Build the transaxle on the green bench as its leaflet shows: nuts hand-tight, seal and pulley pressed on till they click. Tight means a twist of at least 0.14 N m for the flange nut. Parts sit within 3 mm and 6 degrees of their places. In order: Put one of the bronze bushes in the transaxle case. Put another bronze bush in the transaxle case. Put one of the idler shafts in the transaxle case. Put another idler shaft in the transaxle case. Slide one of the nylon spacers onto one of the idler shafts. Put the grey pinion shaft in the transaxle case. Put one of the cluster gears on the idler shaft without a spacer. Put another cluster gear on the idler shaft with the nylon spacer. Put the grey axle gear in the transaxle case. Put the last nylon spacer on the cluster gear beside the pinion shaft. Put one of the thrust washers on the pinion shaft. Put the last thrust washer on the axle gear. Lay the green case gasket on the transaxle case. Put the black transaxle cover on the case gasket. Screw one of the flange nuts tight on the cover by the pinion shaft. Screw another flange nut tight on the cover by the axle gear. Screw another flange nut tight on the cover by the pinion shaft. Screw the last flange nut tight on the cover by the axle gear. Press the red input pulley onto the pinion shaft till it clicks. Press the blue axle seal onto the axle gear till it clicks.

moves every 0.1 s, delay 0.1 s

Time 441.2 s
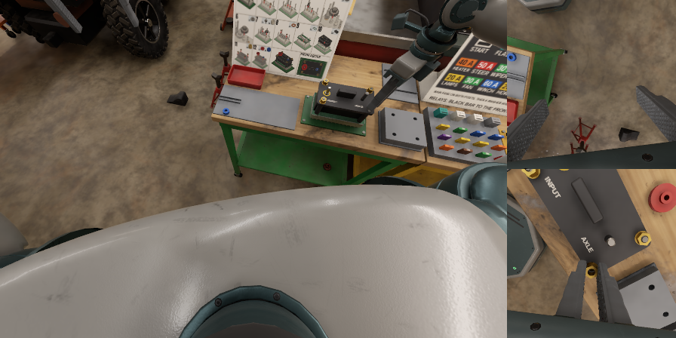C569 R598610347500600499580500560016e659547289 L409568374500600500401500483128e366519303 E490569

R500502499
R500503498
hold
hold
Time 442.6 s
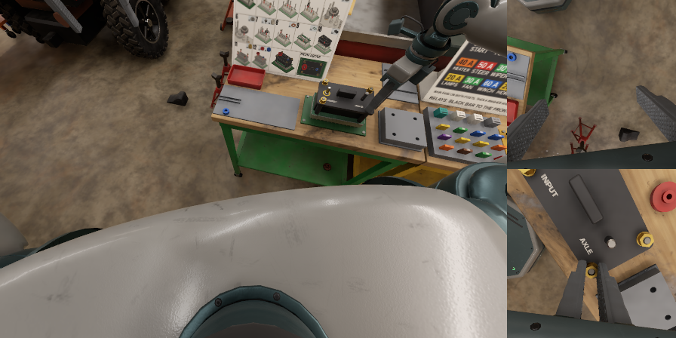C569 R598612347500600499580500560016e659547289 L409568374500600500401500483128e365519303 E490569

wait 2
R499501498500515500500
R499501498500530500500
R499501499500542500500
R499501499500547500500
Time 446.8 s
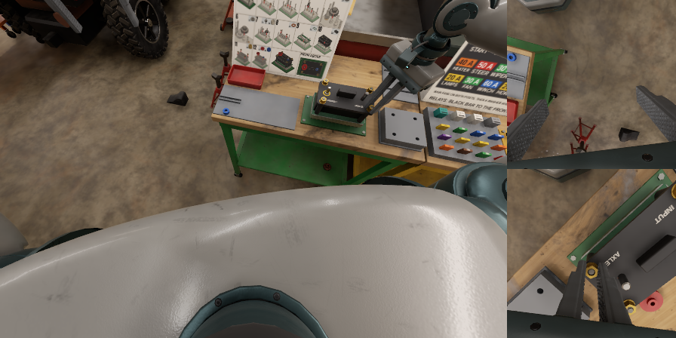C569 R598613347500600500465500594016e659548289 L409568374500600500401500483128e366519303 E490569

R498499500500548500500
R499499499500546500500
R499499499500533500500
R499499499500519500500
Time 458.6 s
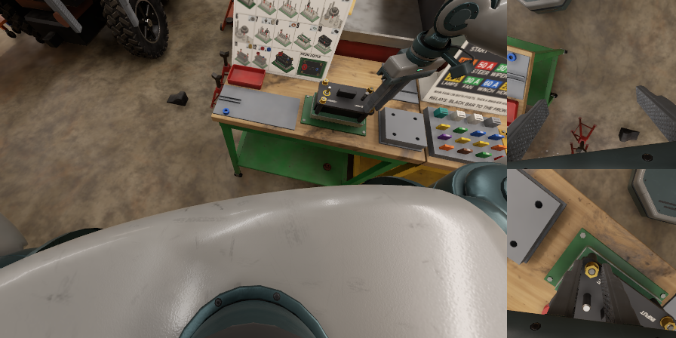C569 R598613347500600500406500465027e659548288 L409567374500600500401500483128e366519303 E490569

R499499499501428500500
R499498499501428500500
R500498499501429500500e500498502
R500499498500429500500
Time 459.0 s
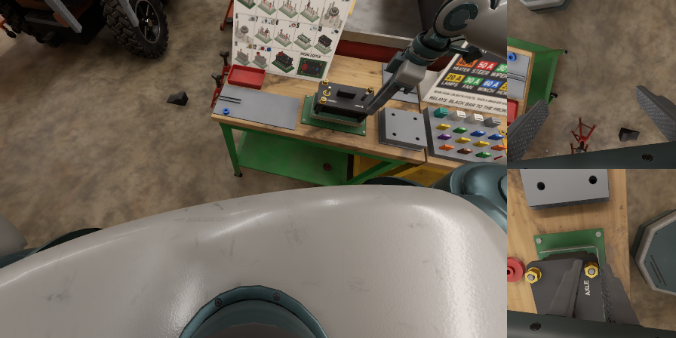C569 R598613347500600500461500408027e659548288 L409568374500600500401500483128e366519303 E490569

R500499499500429500500
R499499499500428500500
R499499499500428500500
R499499499500428500500
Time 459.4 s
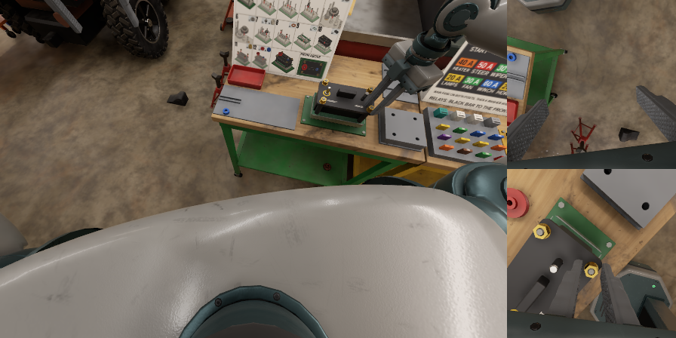C569 R598613347500600500539500408027e659548288 L409568374500600500401500483128e366519303 E490569

R499499499500428500500
R499499499501429500500
R499499499501429500500
R500499498500441500500
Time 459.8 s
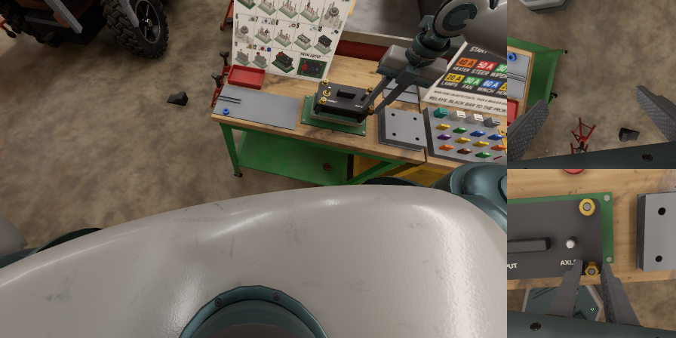C569 R598613347500600500597500474027e659548288 L409568374500600500401500483128e366519303 E490569

R500499498500462500500
R500498499500482500500
hold
hold
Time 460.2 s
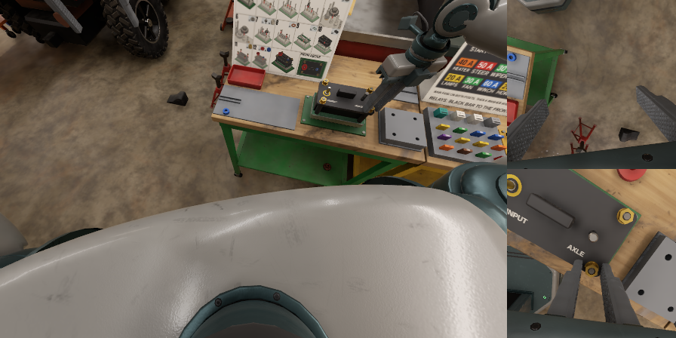C569 R598613347500600500599500516027e659548288 L409568374500600500401500483128e366519303 E490569

R499499499
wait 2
R499500499500500500495
R499500500500500500473
hold
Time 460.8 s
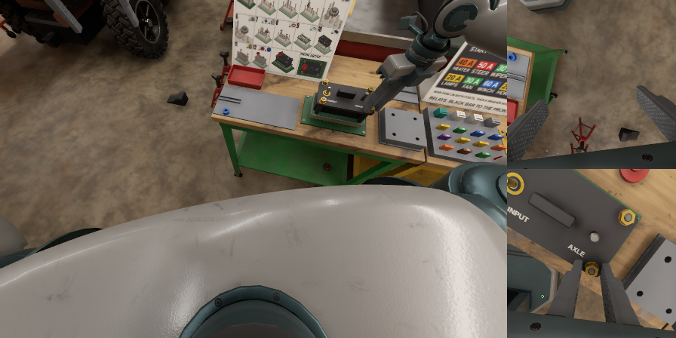C569 R598613347500600500599500517022e659548288 L409568374500600500401500483128e366519303 E490569

hold
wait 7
R500500500
R500501500500503500500
R500501500500518500500
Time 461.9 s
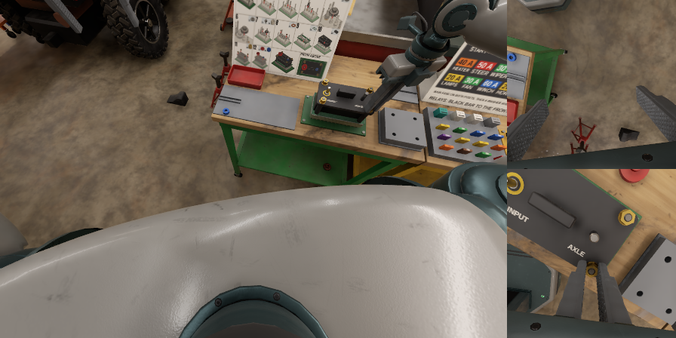C569 R598613347500600500599500517016e659549289 L409568374500600500401500483128e366519303 E490569

R499501500500536500500
R499501500500550500500
R499501500500556500500
R499501500500558500500
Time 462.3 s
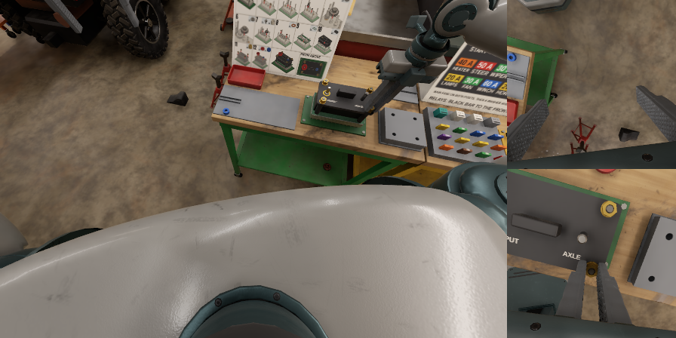C569 R598613347500600499596500472016e659549289 L409568374500600500401500483128e366519303 E490569

R499501499500559500500
R499501499500559500500
R499501499500559500500
R499501499500558500500
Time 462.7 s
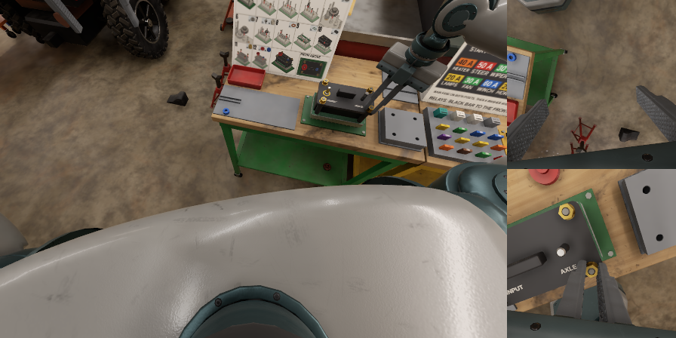C569 R598613347500600500565500424016e659549289 L409568374500600500401500483128e366519303 E490569

R499501499500558500500
R499501499500559500500
R499501499500559500500
R499500499500559500500
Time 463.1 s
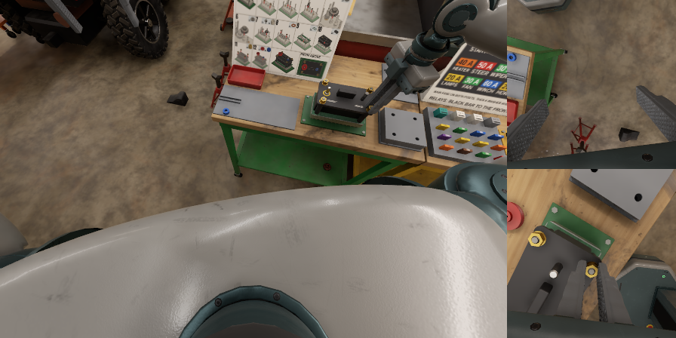C569 R598613347499600500506500400016e659549288 L409568374500600500401500483128e366519303 E490569

R499500500500559500500
R499500500500559500500e499498504
R499500499500559500500
R499500499500559500500
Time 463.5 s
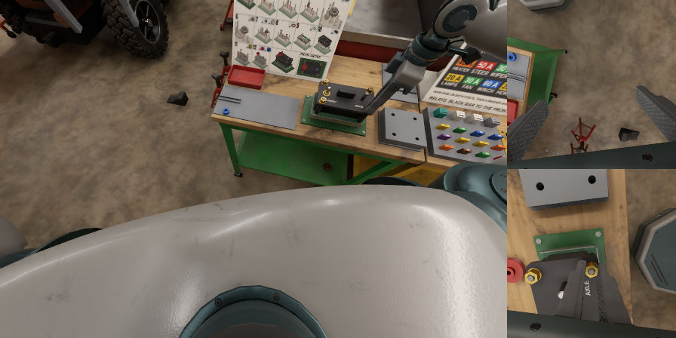C569 R598613348499600500444500417016e659549288 L409568374500600500401500483128e366519303 E490569

R499500499500559500500
R499500499500558500500
R499500499500558500500
R499500499500558500500
